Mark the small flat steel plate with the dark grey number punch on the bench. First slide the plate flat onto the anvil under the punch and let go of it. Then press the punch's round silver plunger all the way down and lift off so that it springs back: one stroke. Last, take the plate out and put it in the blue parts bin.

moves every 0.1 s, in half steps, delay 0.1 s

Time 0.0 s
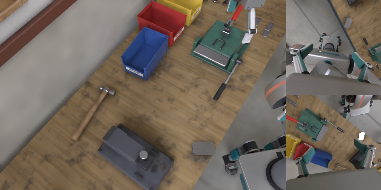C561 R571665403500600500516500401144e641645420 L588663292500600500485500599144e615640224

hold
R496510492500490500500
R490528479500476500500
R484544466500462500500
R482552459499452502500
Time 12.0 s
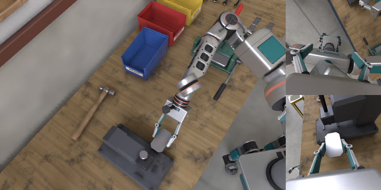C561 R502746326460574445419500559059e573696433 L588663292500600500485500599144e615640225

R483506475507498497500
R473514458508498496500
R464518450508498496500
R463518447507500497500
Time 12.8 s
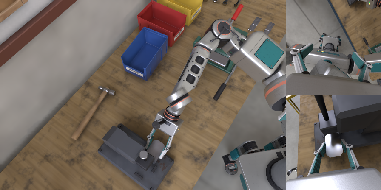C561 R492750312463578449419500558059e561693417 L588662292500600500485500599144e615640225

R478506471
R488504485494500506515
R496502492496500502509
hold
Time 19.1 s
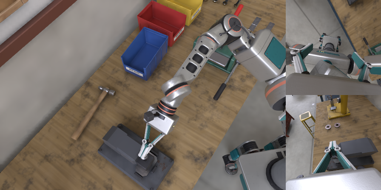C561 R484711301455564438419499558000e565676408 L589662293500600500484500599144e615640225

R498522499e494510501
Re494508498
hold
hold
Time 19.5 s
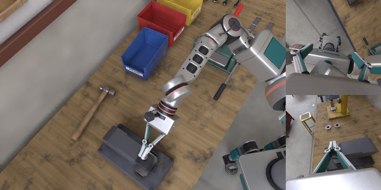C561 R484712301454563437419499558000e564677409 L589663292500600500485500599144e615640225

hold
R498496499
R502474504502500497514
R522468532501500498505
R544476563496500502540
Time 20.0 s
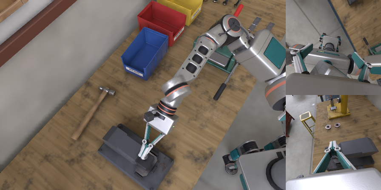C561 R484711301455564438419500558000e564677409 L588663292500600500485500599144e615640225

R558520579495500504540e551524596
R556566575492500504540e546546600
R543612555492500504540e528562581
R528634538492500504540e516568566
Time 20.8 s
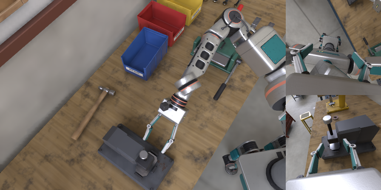C561 R495735316451557434419499559076e573690430 L589662293500600500485500599144e615640225

R479606470487498508500e463564490
R472570455482500512496
R470538451
R474520459491500506500
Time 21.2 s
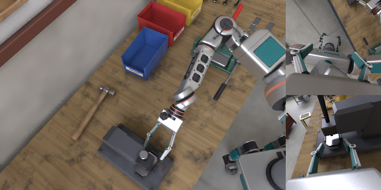C561 R492751313450551431419500559076e568698428 L589662293500600500485500599144e615640225

R482508473
hold
hold
hold
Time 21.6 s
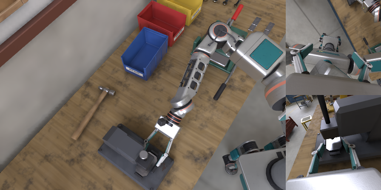C561 R489753307448547429419500558072e564702425 L589662292500600500484500599144e615640225

hold
R498502499500500500460
R498500499500500500460
R500500500500500500460
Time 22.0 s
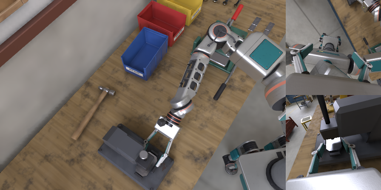C561 R489753307448547429419500559065e564702425 L589662292500600500485500599144e615640225

R500500500500500500460
R500500500500500500490
R500500500500500500490
R500500500500500500490
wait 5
R498494496509500494500
R496486495517500489500
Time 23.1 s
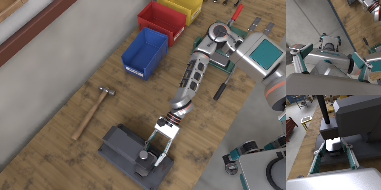C561 R488753307449548429419500558059e564701424 L588662293500600500484500599144e615640225

R498484496518500488500
R503486502
R514490522
R527494539501500498500
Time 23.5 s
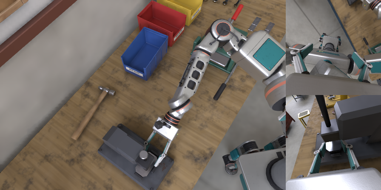C561 R488752307452556433419500558059e563693420 L588662292500600500484500599144e615640225

R525494538500500500500
R524498535501500498515
R522500532501500498509
R503496499499500502497 L502500504
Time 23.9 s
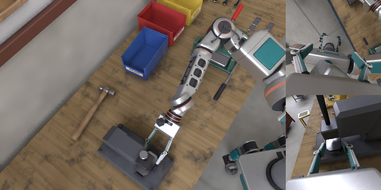C561 R490751310451556433419499559071e565693422 L589662292500600501484499599144e615640225

hold
R493504486
hold
R500498500
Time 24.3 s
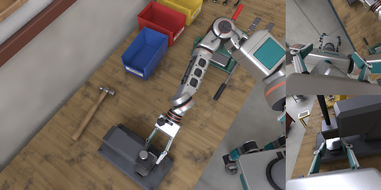C561 R490751309451555433419499559060e565693423 L588663292500600500485500599144e615640225

R500498500500500500509
hold
hold
hold
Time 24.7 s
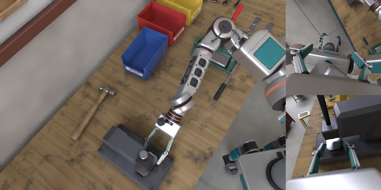C561 R490750309451555433419499559069e565692422 L588662292500600500484500599144e615640225

R496504495496500502500
R491514489486498507500
R488518485482498509500
R491516489
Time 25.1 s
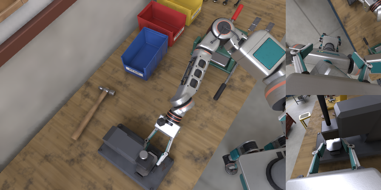C561 R489752308450550430419500558069e564697423 L589662292500600500484500599144e615640225

hold
hold
hold
hold
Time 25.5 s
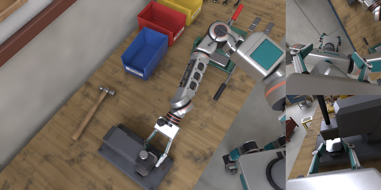C561 R489753307449547428419500558069e564700424 L589662292500600500484500599144e615640225

R499502502500500500460
R500500500500500500460
R500500500500500500460
R500500500500500500460
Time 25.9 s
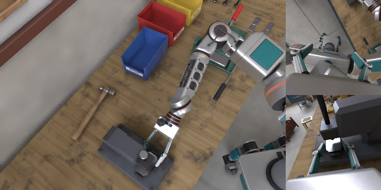C561 R488753307449547428419500558060e564701424 L588662292500600500484500599144e615640225

R500500500500500500490
R500500500500500500490
R499498497505500496490
R497488498514502490500
R496482495519502486500
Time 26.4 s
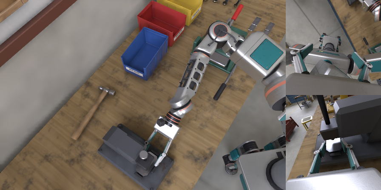C561 R488753307449548428418500558059e564700424 L588663292500600500485500599144e615640225

R498482496517502489500
R497486498509500494500
hold
hold
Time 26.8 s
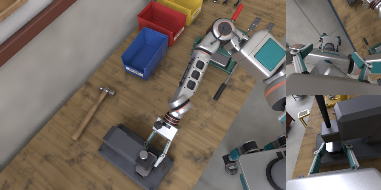C561 R488751306452557433419500558059e563689418 L588662292500600500484500599144e615640225

R500496500
hold
hold
R502494501
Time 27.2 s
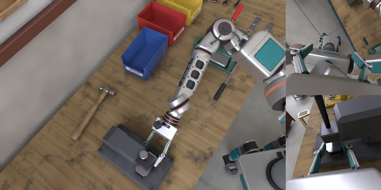C561 R488751306452557433419500558059e563689418 L589662292500600500484500599144e615640225

hold
hold
R508496510
R514496519500500500500
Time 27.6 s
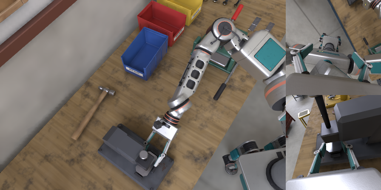C561 R488751306452557433419500558059e564689418 L588662292500600500485500599144e615640225

R520496528
R522496532499500502500
R518498527496500502500
R512504518496500502514
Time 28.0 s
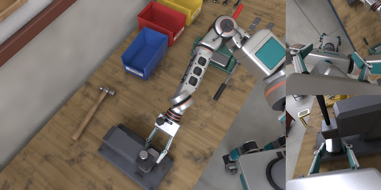C561 R491750310452557433419500558059e566689421 L588662292500600500484500599144e615640225

R508504510496500502509
hold
hold
hold
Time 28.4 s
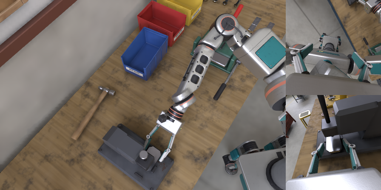C561 R492750312451555432419500558069e568690424 L589662292500600500484500599144e615640225

R500504500
R499502497501500498500
R488502485508500496500
R479502474514500490500
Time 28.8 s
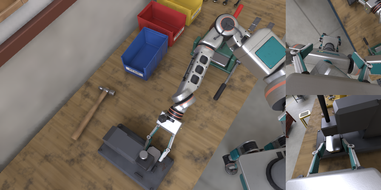C561 R492751312452556432419500558068e568690424 L588662292500600500484500599144e615640225

R480502472514500490500
R487500479
hold
hold
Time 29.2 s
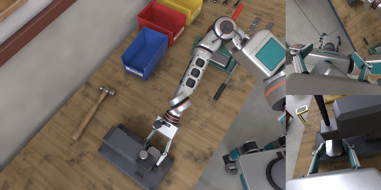C561 R489751308455562436419501558068e564687418 L588663292500600500485500599144e615640225

hold
R499498497500500500460
R500498500500500500460
R500498500500500500460
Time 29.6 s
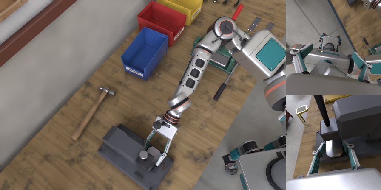C561 R489751308455562436419501558059e564686417 L588663292500600500485500599144e615640225

R500500500500500500490
R501498503502500501490
R510494514505500496490
R522490529509500494500
R536484548509500494500
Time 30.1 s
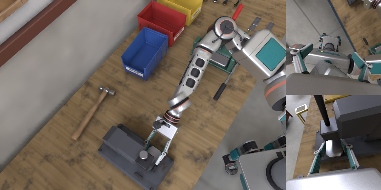C561 R490751309455563437419501558059e564686417 L588663292500600500485500599144e615640225

R543476558
R548466565
R547456570501502498500
R534442583501514498500e570496568
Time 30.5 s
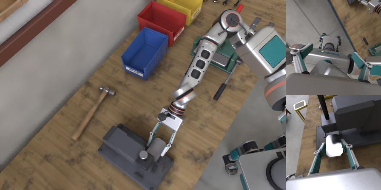C561 R496748318456567439419500559059e570685424 L588662292500600501484499599144e615640225

R518432599501528498500e576488563
R503430615503540499500e578488559
R493432625504546498500
R486438633502548497500
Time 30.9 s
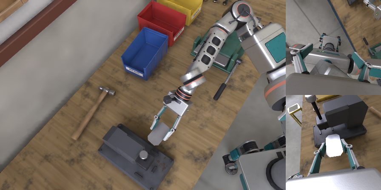C561 R499738334449568447428500570059e582683434 L588662292500600501484499599144e615640225

R481444636502550497500
R478450641502550497500
R477454643502552497500
R476456645502552497500
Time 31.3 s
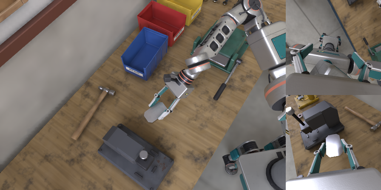C561 R497730355439570463449500586059e592683441 L588663292500600500485500599144e615640225

R476460645502552497500e541508525
R475462646502552497500
R475464646502552497500
R475466646501550498500
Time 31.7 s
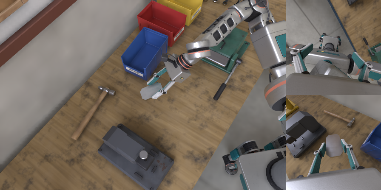C561 R492724380433572484477501597059e601684446 L588663292500600500485500599144e615640225

R476470648501550498500
R475472649499552497500
R475476649501552496500
R475478649501552496500e503488495
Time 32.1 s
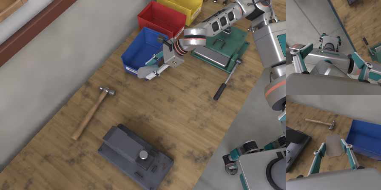C561 R489721401432573500501501600059e603684447 L588662292500600500484500599144e615640225

R475480649502552497500
R475486649501552498500
R476492648501550498500
R480504635499548497500
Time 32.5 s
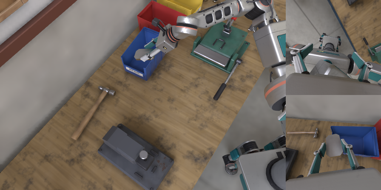C561 R485719424437575518528501596059e604682446 L588663292500600500484500599144e615640225

R483514619501542498500
R488516590501534498500
R491514564502524501500
R494504537502514501500
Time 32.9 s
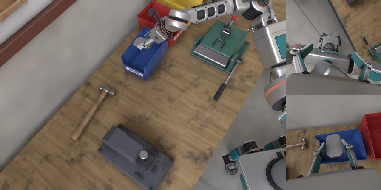C561 R483722442444577530548501588059e601680444 L588663292500600500484500599144e615640225

hold
R500496507
hold
hold
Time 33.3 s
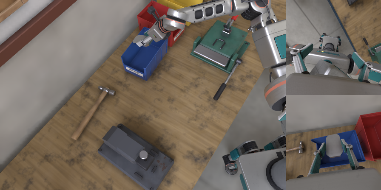C561 R482723445445577533552500586059e600680443 L588662292500600500484500599144e615640225

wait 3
R501494498
hold
hold
R498542499494500491500
R494588501487500479500e464524496
R492622504483500472500
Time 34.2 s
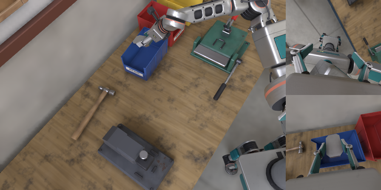C561 R482728445448580531552500586059e598681443 L589662292500600500484500599144e615640225

R489628505481500468500
R491614506481498468500
R493598503481498468500
R500584500480500465500
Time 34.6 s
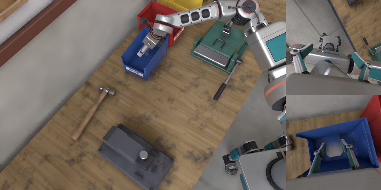C561 R480745446462590523551500586059e591684441 L588662292500600500484500599144e615640225

R506574494480500465500
R511560491482500469500
R514550490483500475500
R509536494
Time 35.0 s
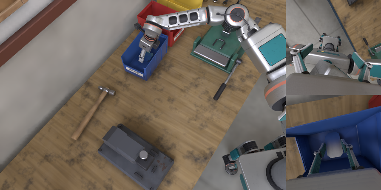C561 R481757445479597513551500586059e580687435 L589662292500600500484500599144e615640225

hold
hold
R504500498499500497500
hold
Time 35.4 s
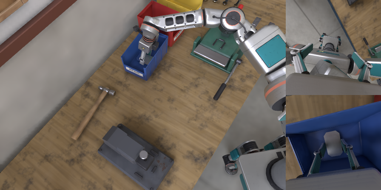C561 R482760445483598509551501586059e577689433 L588662292500600500484500599144e615640225

hold
R503504499499500497515
R500504500499500497513
hold
R500500500
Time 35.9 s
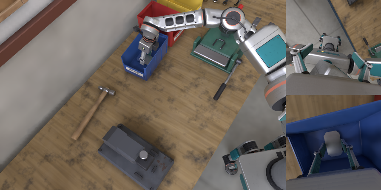C561 R482761444484598509551500586070e576689432 L588663292500600500485500599144e615640225

R500496500500500500500
R498478503505500511500
R494458506512500522500
R492438504518500531500e562482541
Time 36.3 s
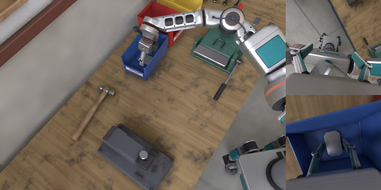C561 R482760445484598510551500586072e577689433 L588663292500600500485500599144e615640225

R494422501520500535500
R501408498522500536500
R506394494520500535500
R514382490519500532500
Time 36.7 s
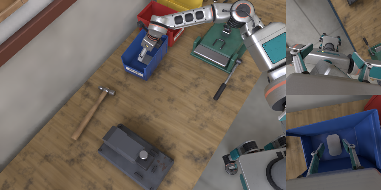C561 R481749445467592520551500586072e587685439 L588663292500600500484500599144e615640225

R519378486518500531500
R522376486517500528500
R523386487516500527500e554482517
R518416491511500519500
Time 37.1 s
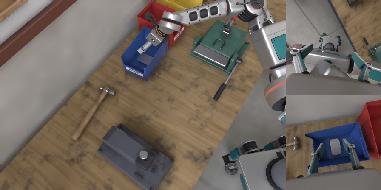C561 R484731443451583529551501586072e598681443 L589662292500600500484500599144e615640225

R512452493
R504480498
hold
hold
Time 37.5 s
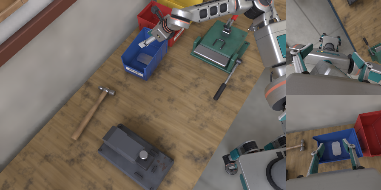C561 R486720442445577532551501586072e603680444 L589662292500600500485500599144e615640225

hold
hold
hold
hold
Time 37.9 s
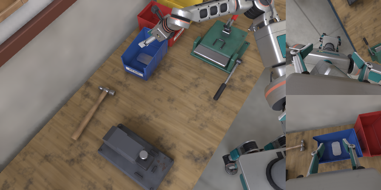C561 R486720442444577532551501586072e603680444 L589662292500600500484500599144e615640225

hold
hold
hold
hold
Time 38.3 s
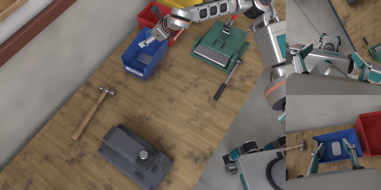C561 R486720442445577532551501586072e603680444 L589662292500600500485500599144e615640225

hold
hold
hold
hold
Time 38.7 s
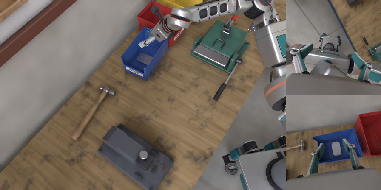C561 R486720442445577532551501586072e603680444 L588662292500600500485500599144e615640225

done
